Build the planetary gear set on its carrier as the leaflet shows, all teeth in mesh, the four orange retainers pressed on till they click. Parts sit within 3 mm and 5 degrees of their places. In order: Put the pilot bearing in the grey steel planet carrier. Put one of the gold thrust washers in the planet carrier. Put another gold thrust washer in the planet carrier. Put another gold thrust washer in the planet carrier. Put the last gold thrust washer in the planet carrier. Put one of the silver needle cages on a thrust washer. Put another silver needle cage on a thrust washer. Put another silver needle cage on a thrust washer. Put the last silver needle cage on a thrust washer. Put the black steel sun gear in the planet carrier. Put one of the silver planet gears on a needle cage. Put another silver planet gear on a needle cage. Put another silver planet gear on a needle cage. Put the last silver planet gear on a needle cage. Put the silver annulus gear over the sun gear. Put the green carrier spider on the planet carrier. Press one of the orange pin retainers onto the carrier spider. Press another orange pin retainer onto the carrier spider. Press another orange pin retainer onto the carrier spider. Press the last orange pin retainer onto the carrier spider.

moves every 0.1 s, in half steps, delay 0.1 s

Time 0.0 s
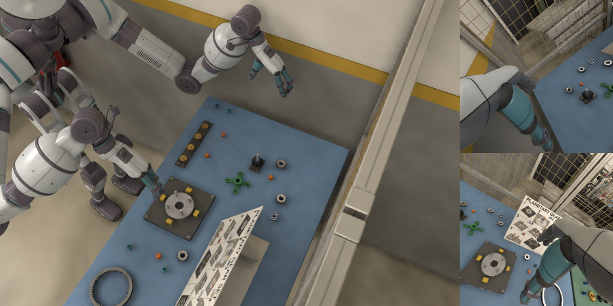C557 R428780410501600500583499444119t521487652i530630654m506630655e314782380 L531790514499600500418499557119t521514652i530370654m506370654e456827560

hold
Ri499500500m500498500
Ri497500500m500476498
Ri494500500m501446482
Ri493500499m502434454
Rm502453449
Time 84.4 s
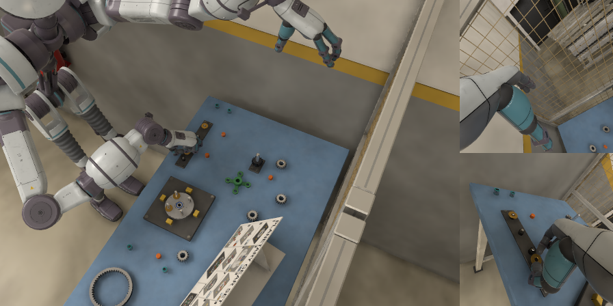C557 R454856484503600501598497519010t524536633i527577635m509554581e340818402 L546694453515598510410509543119t521514652i530370654m506370654e465717530

R500478500
R502478500
R500484500
R500490500
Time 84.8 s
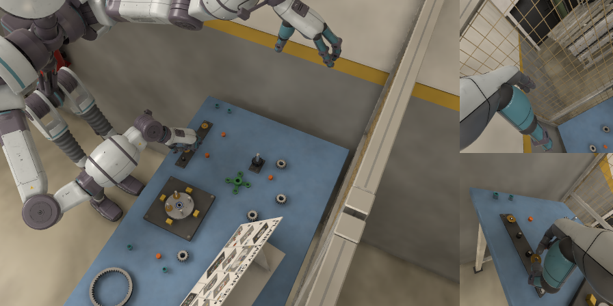C557 R454852484503600501598497519010t524536633i527577635m509555580e341816401 L546694453515598510410509543119t521514652i530370654m506370654e465717530

hold
hold
hold
R500498492t500504498
R502492482t500505498i500495498m500501499
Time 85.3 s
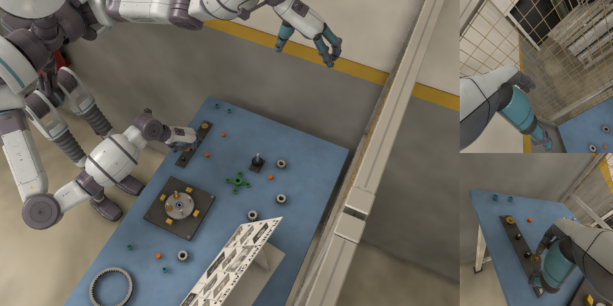C557 R454851484503600501598497519010t524536633i527577635m509555580e342816401 L546694453515598510410509543119t521514652i530370654m506370654e465717530

R504488462
R507488446500500502500i501495498
R509486426m500500499
R511482412e468460466
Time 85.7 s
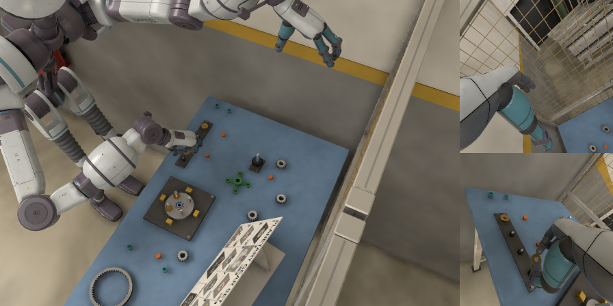C557 R454849477502600501598498519011t524536633i526577635m509556579e339813398 L546694453515598510410509543119t521514652i530370654m506370654e465717530

R511478396500498500500
R511478386
R511476380
R511478382500500502500
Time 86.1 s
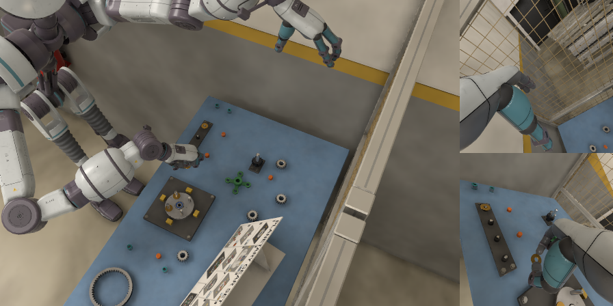C557 R456845457502600501598498520010t524536633i526577635m509556579e332805392 L546694453515598510410509543119t521514652i530370654m506370654e465717530

R513478390
R513480400498500502500
R509490418e486474486
R507500436
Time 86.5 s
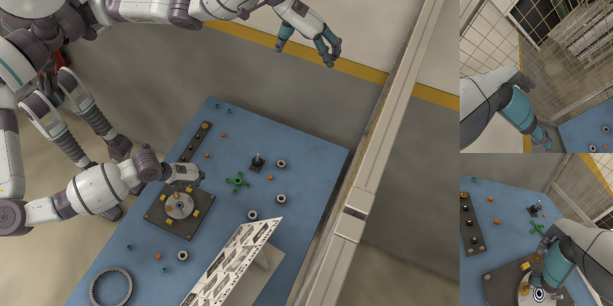C557 R458840435500600501598499520010t524536633i526577635m509556579e326799387 L546694453515598510410509543119t521514652i530370654m506370654e465717530

R504510460
R502516480
R500512494
R500506498
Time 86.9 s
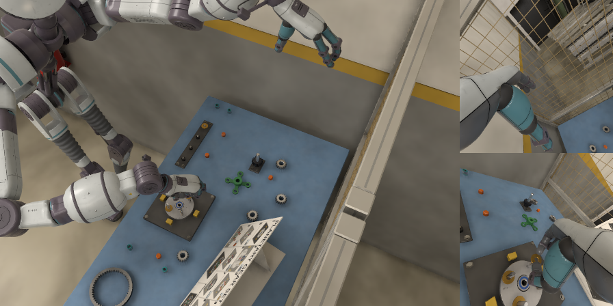C557 R459841426500600500598500520010t524536633i526577635m509556579e325797386 L546694453515598510410509543119t521514652i530370654m506370654e465717530

hold
R500500500500498500500
hold
hold
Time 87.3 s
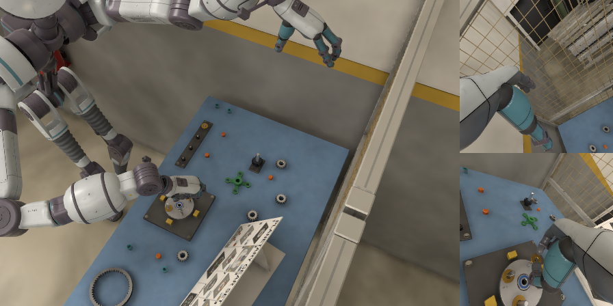C557 R459842425500600500598500521010t524536633i526577635m509556579e324797386 L546694453515598510410509543119t521514652i530370654m506370654e465717530

hold
R500502502
R502506502
R502510502
R500512500
R500512500
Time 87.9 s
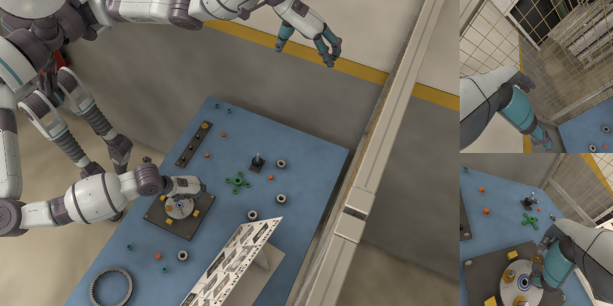C557 R459843426500600500598500521010t524536633i526577635m509556579e325798386 L546694453515598510410509543119t521514652i530370654m506370654e465717530

R500512500
R500510500
R500512500
R500514500
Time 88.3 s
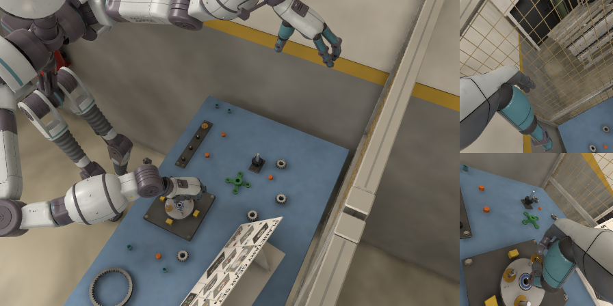C557 R459845426500600500598500521010t524536633i526577635m509556579e324798387 L545694453515598510410509543119t521514652i530370654m506370654e465717530

R500514502
R500512502
R500512502
R500512502
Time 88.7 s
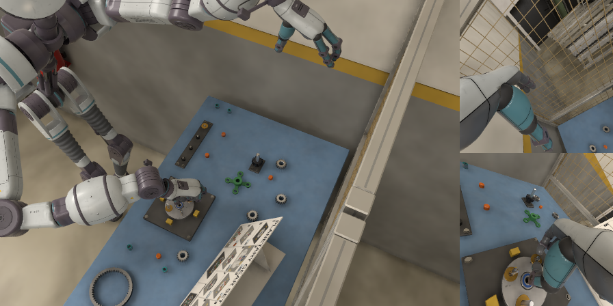C557 R459848426500600500598500521010t524536633i526577635m509556579e324799387 L546694453515598510410509543119t521514652i530370654m506370654e465717530

R500512502
R500512502
R500512502
R500512502
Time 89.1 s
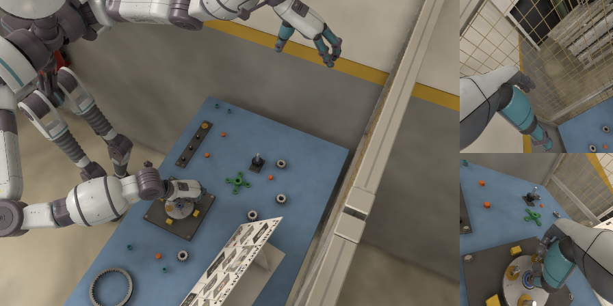C557 R459850426500600500598500521010t524536633i526577635m509556579e324800387 L546694453515598510410509543119t521514652i530370654m506370654e465717530

R500510502
R500510502
R500508502
R500506502
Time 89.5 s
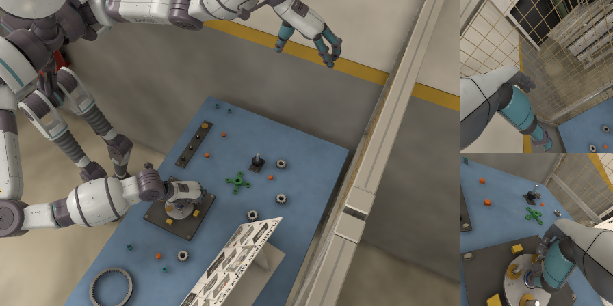C557 R459852426500600500598500521010t524536633i526577635m509556579e324801388 L546694453515598510410509543119t521514652i530370654m506370654e465717530

hold
hold
hold
Rt500503499i500498499
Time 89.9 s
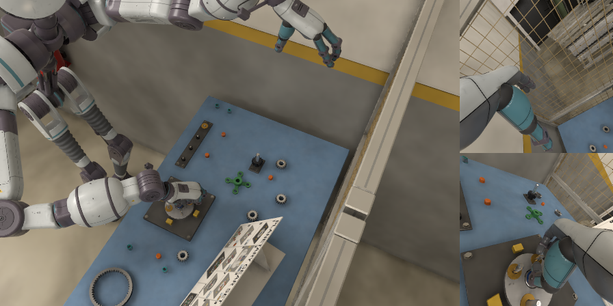C557 R459853426500600500598500521010t524536633i526577635m509556579e324802388 L546694453515598510410509543119t521514652i530370654m506370654e465717530

R500498500t500499500i500499500
Ri500501500
R502498500t500499500
Rt500499500i500502500m500500501
R500498500t500496500i499506500m500499506
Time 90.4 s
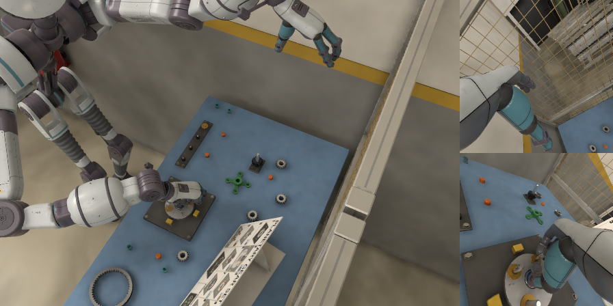C557 R459853426500600500598500521012t523535633i526578635m509556579e324802388 L546694453515598510410509543119t521514652i530370654m506370654e465717530

R500486500t501493501i499509500m500500507
R500470500t501496500m500500507
R500444502m500500507e508472490
R500432510m500499506
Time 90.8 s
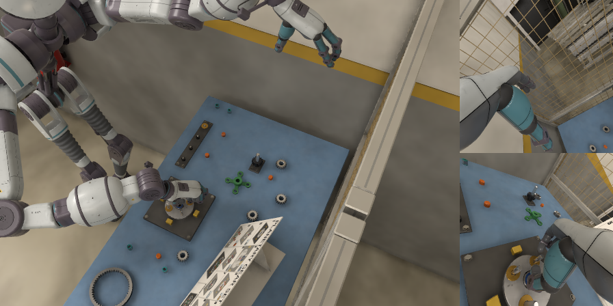C557 R459850426500600500598500521021t524529634i525586636m509555586e324801388 L546694453515598510410509543119t521514652i530370654m506370654e465717530

R505440548500498502500t500498500i500502500m500499505
R509466588500494502500t500498500
R515488616500488502500
R517500620500486500500e560516523
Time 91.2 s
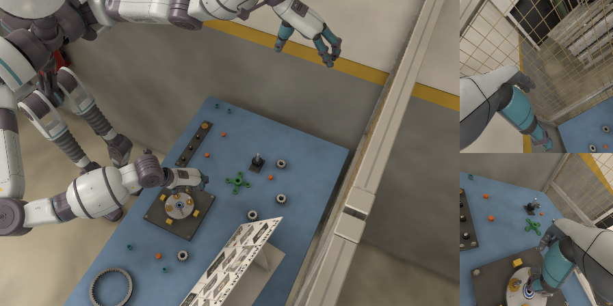C557 R460839434500600500597500522023t524528633i525588636m509554592e329797387 L545694453515598510410509543119t521514652i530370654m506370654e465717530

R515508622500486500500e562518527
R513508620500486500500e562520531
R513510622500486500500e564524537
R515510620500486500500e566524539
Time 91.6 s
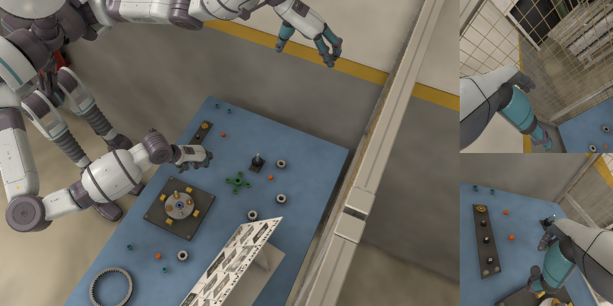C557 R463840459500600500595501532024t524527633i525589636m509554593e341801392 L546694453515598510410509543119t521514652i530370654m506370654e465716530

R515512620500486500500e567524543
R515512620500486500500e567524547
R513510622502486500500e567522551
R513510620502486500500e567520553
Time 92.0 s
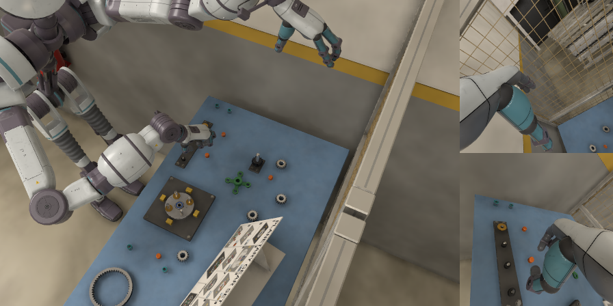C557 R466842483499600499591501541024t524527633i525589636m509554593e355806401 L546694453515598510410509543119t521514652i530370654m506370654e465716530

R511510610500486500500
R511510598500486500500
R509512580500488498500
R507516564502490498500
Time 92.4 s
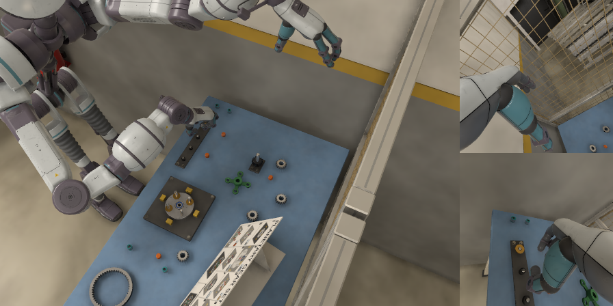C557 R469844505499600499587501549024t524527633i525589636m509554593e368809411 L546694453515598510410509543119t521514652i530370654m506370654e465716530

R504518540502492500500
R502516520500494500500
R500512508500496500500
hold
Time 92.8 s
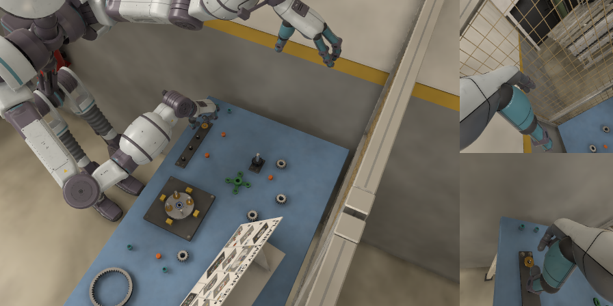C557 R470848514499600499584501554024t524527633i525589636m509554593e373812417 L546694453515598510410509543119t521514652i530370654m506370654e465717530

hold
hold
R500510504502500498500
R498520508
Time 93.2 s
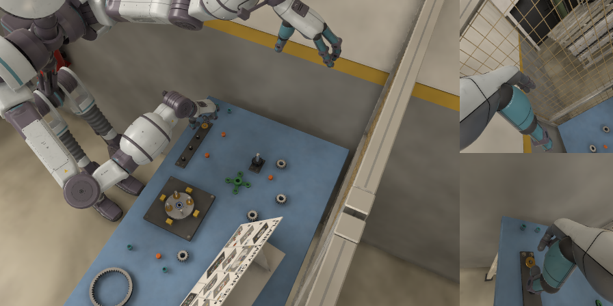C557 R470848515499600499583501555024t524527633i525589636m509554593e373812417 L546694453515598510410509543119t521514652i530370654m506370654e465717530

R498532506
R500532502t500502500i500498500
R500528500t500505500i500495500
R500518500t500505500i500495500
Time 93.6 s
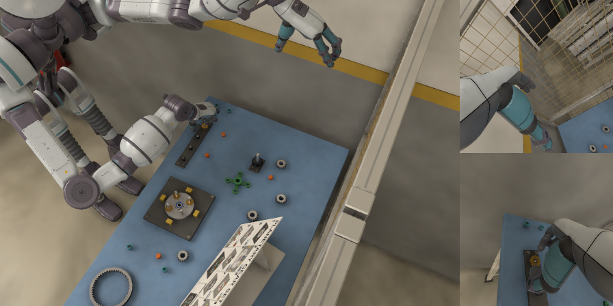C557 R470854516500600500583500555022t524528633i525588636m509554593e371815418 L546694453515598510410509543119t521514652i530370654m506370654e465717530

Ri501495500
R500502500t500502500i501495500
Rt500502500i501495500e500494496
Rt500502500i501495500
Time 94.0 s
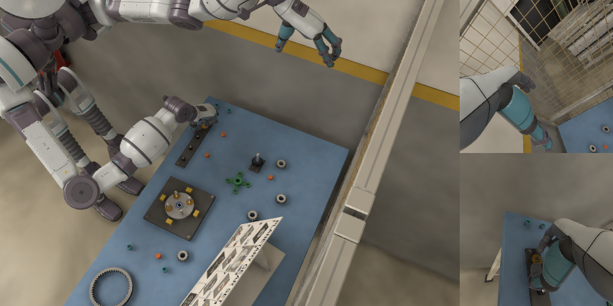C557 R470856516500600500583500555014t524533634i526581636m509554593e370816418 L546694453515598510410509543119t521514652i530370654m506370654e465717530

Rt500503500i501495500
Rt500503500i500495500
Rt500504500i500499500
Rt500501499i500498498
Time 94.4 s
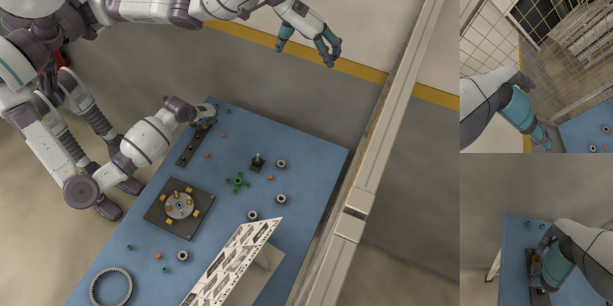C557 R470856516500600500583500555010t524535634i527577637m509554593e371816418 L546694453515598510410509543119t521514652i530370654m506370654e465717530

R500496500t500503498i501495497m500500497
R500488498t500504497i501493497m500499496
R498476494m500500496
R496470484500504500500t500506498i501492497m500500496
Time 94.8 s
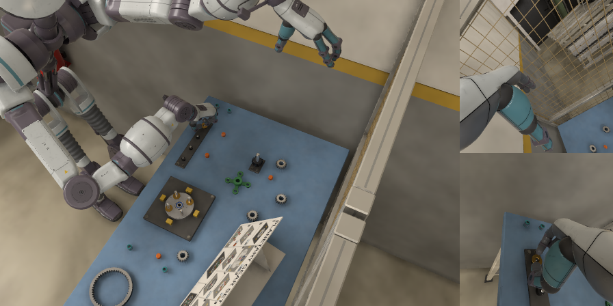C557 R470854516500600500583500555010t524535634i527577636m509554589e371815418 L546694453515598510410509543119t521514652i530370654m506370654e465717530

R494472462500506500500m500500496
R491478438500506500500m500500496
R485482412500506500500i501493497m500500496
R483486396500508500500e441476441
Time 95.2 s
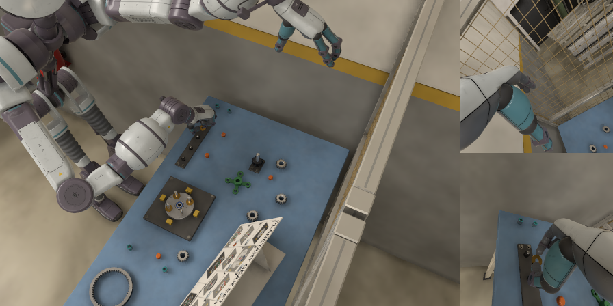C557 R469849507500600500585500552010t524535634i526576636m509554584e368813413 L546694453515598510410509543119t521514652i530370654m506370654e465717530

R483488388500508500500m500500496e435472439
R483488388500508500500
R483486390500508500500
R483488390500506502500m500502498
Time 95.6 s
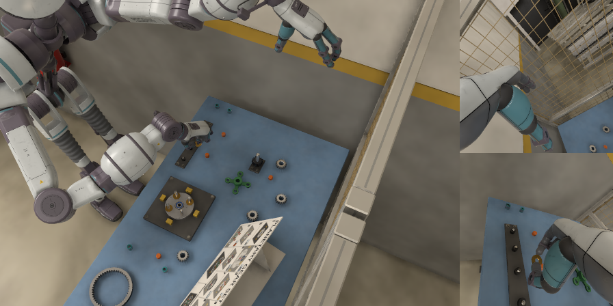C557 R465846485501600500588499547010t524535634i526576636m509554580e355808402 L546694453515598510410509543119t521514652i530370654m506370654e465717530

R483490388500506502500
R483488388500508500500
R481488388500508500500e438470461
R481488390500508500500e440466465
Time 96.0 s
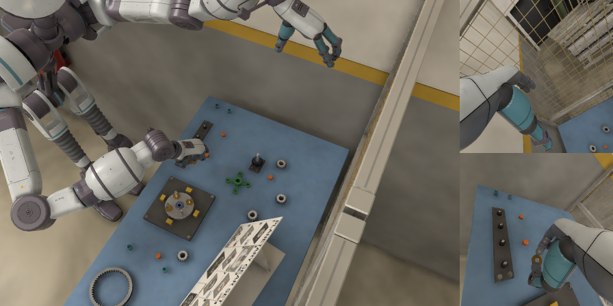C557 R461844463501600501590499543011t524535634i526576636m509556579e341804394 L546694453515598510410509543119t521514652i530370654m506370654e465717530

R483488388498508502500
R483488390500506502500
R483488390500506500500
R483490390500508500500
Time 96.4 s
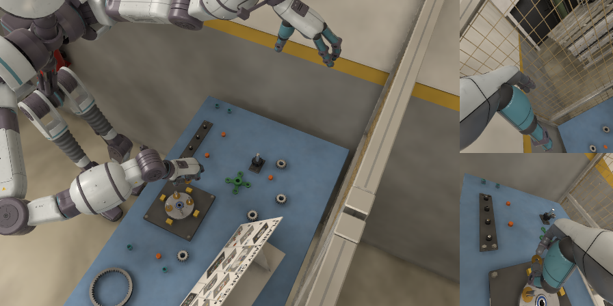C557 R457841440500600501592499539011t524535634i526576636m509556579e329797387 L546694453515598510410509543119t521514652i530370654m506370654e465716530

R483490396498508500500
R485490408498508502500
R487496426498506502500e470482488
R491502440500506500500e476486492
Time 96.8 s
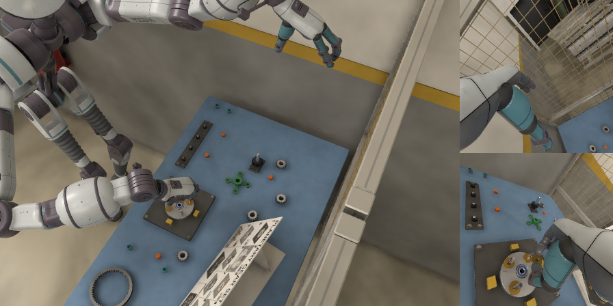C557 R454839420500600500594500534011t524535634i526576636m509556579e320794384 L545694453515598510410509543119t521514652i530370654m506370654e465717530

R494512462500506500500e484494496
R498514480
hold
R500504498
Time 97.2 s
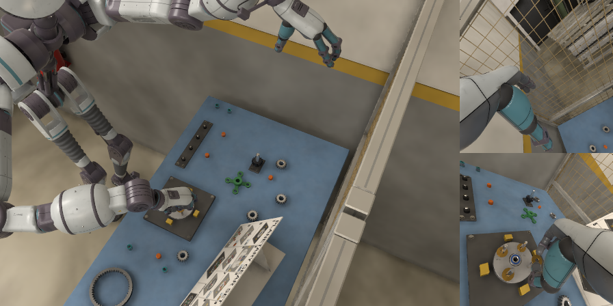C557 R452841413500600500595500531011t524535634i526576636m509556579e317792383 L546694453515598510410509543119t521514652i530370654m506370654e465717530

hold
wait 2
R500504502
R500508502
R500510504
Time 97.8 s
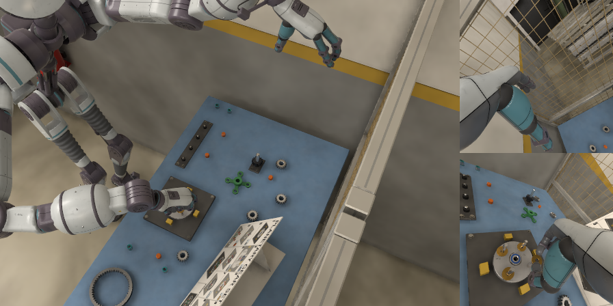C557 R452842413500600500595500531011t524535634i526576636m509556579e316792383 L546694453515598510410509543119t521514652i530370654m506370654e465717530

R500512502
R500512502
R500512500
R502510500
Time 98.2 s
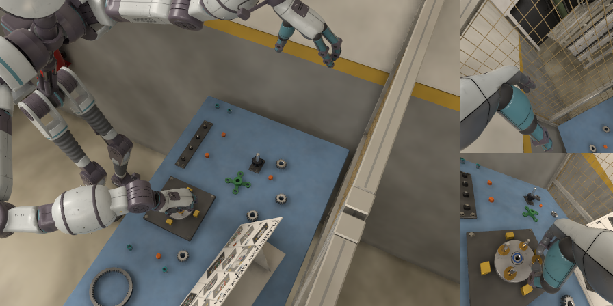C557 R452844414500600500595500531011t524535634i526576636m509556579e316793384 L546694453515598510410509543119t521514652i530370654m506370654e465717530

R500512500
R500512500
R500512500
R500510500
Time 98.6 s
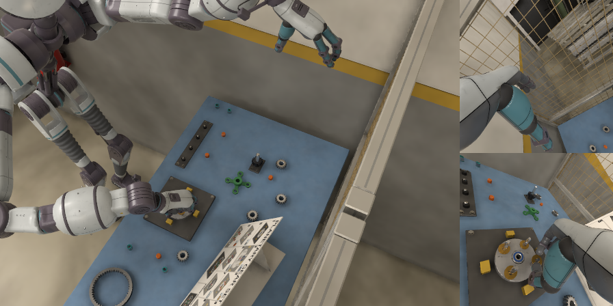C557 R453846414500600500595500531011t524535634i526576636m509556578e317794384 L546694453515598510410509543119t521514652i530370654m506370654e465717530

R498512500
R498510500
R500512500
R500512500
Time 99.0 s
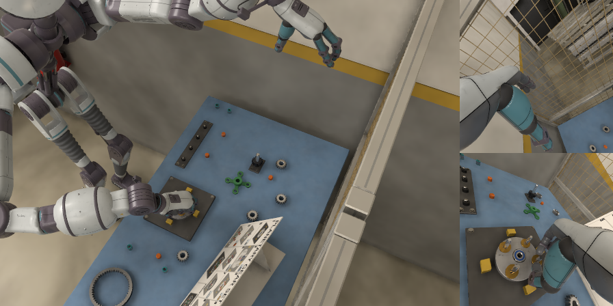C557 R453848414500600500595500531011t524535634i526576636m509556578e316795384 L546694453515598510410509543119t521514652i530370654m506370654e465717530

R500512500
R500512500
R500512500
R500512500
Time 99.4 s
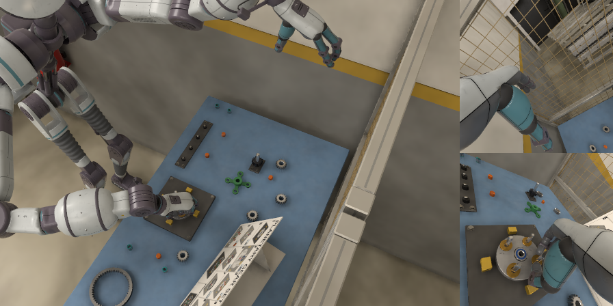C557 R453851414500600500595500531011t524535634i526576636m509556579e316796385 L546694453515598510410509543119t521514652i530370654m506370654e465717530

R500508500
R500506500
R500504500
hold
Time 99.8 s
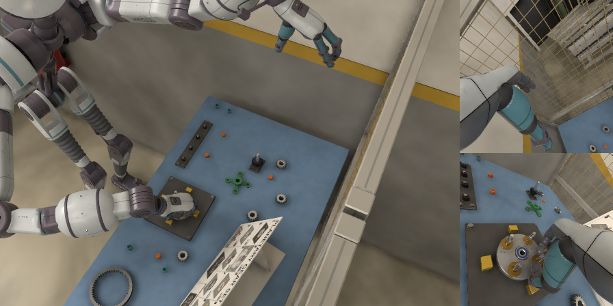C557 R453853414500600500595500531011t524535634i526576636m509556579e316797385 L546694453515598510410509543119t521514652i530370654m506370654e465717530

hold
Rt500506497i501494497
R500498500t500503499i500497499
Rt500499500i500501500
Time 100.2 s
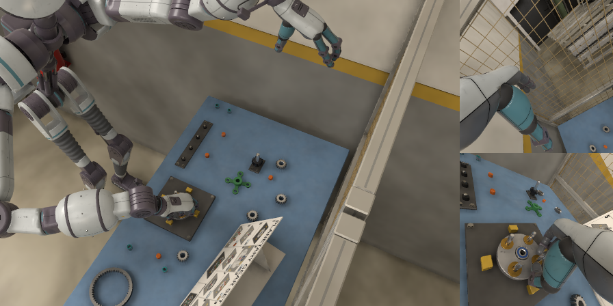C557 R453853414500600500595500531011t524535634i526576636m509556579e316797385 L546694453515598510410509543119t521514652i530370654m506370654e465717530

hold
Rt500499500
R500498500t500498500i499505500m500499504
R500486500t500495500i499508499m500498508
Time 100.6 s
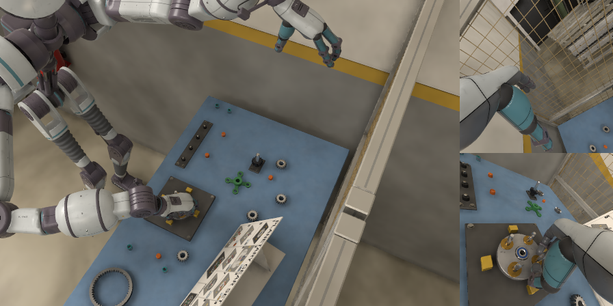C557 R453853414500600500595500531013t524534634i526577636m509556579e316797385 L546694453515598510410509543119t521514652i530370654m506370654e465717530

R500468500t500494499i499509499m500498509
R500444498t500497499m500500509
R496430488t500503500i500499500e498468488
R487442452500504500500m500500504e482464486
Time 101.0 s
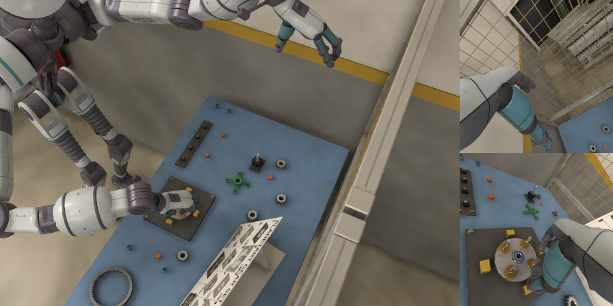C557 R453845413500600500595500531021t524529633i525587635m509554590e316795384 L546694453515598510410509543119t521514652i530370654m506370654e465717530

R479466412500510500500m500500502e466470486
R471494388500514500500e458482490
R469510382500516500500e458488494
R469522382500518500500e462492496
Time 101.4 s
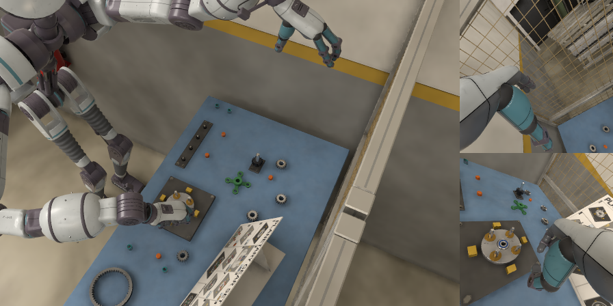C557 R448839396501600500597500524016t524532634i525584635m509554593e311789382 L546694453515598510410509543119t521514652i530370654m506370654e465717530

R471528386500520500500e468496498
R473530396498520500500e474496498
R477524406498518500500e480498500
R481524422498516500500
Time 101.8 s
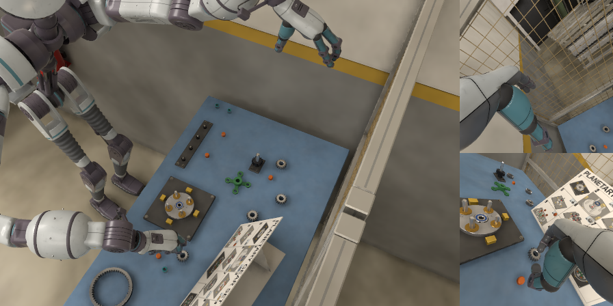C557 R442844374501600500599499511016t524532634i525584635m509554593e304788381 L546694453515598510410509543119t521514652i530370654m506370654e465717530

R485526440498516500500
R490526464498514500500
R496520482498510500500
R498512494
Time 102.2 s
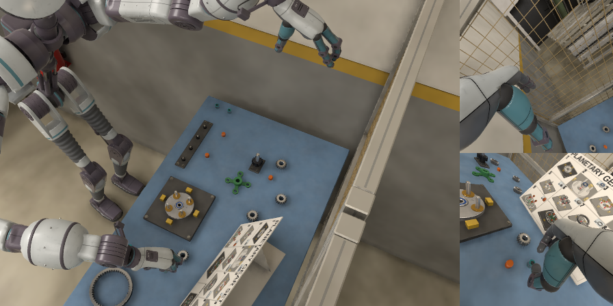C557 R439849363500600500600500501016t524532634i525584635m509554593e302789382 L546694453515598510410509543119t521514652i530370654m506370654e465717530

hold
hold
hold
R504512502
R508522502502500500500
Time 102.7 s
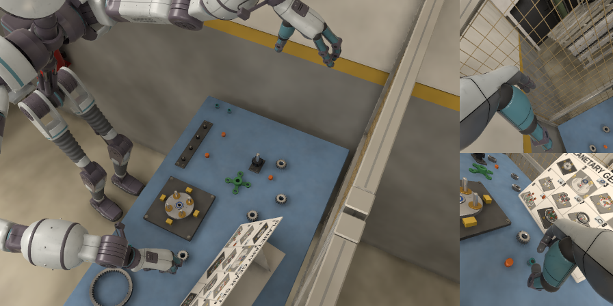C557 R439850363500600499600500500016t524532634i525584635m509554593e301789382 L546694453515598510410509543119t521514652i530370654m506370654e465717530

R506534502
R502534500t500499500i500498500
R500528500t500503499i500495500
R500516500i501495500
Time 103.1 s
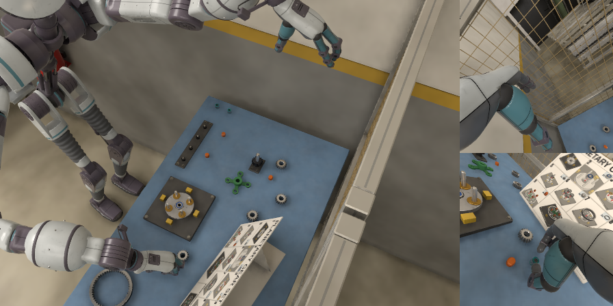C557 R440856363500600500600500500016t524532634i526583635m509554593e303792383 L546694453515598510410509543119t521514652i530370654m506370654e465717530

R500506500t501504500i501495500
Rt500503500i500495500
Rt500503500i500495500
Rt500503500i501495500
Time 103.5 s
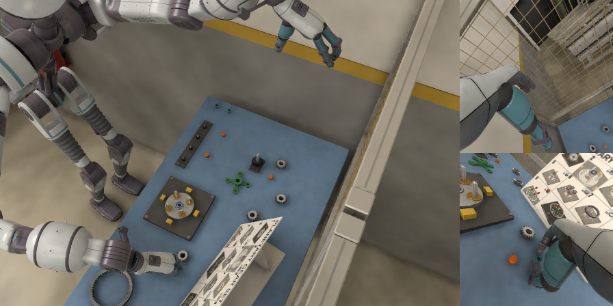C557 R440858363500600500600500500009t524536633i526577635m509554593e303793383 L546694453515598510410509543119t521514652i530370654m506370654e465717530

Rt500503500i501495500
Rt500499500i500499500
Rt500501498i500498498m500500498
Rt501503498i501496497m500499496
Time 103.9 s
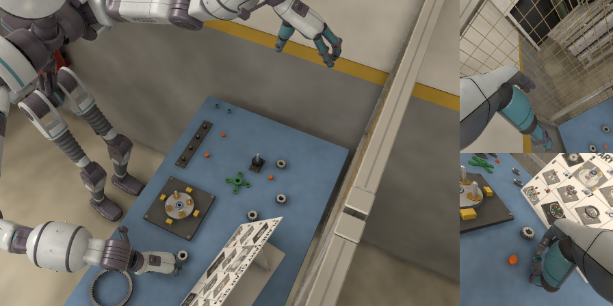C557 R440858363500600500600500500005t524538634i527573636m509554593e303793383 L546694453515598510410509543119t521514652i530370654m506370654e465717530

R500496500t501505498
R500488500t501506498i501495498m500500496
R500476500m500500496
R500466502m500500496
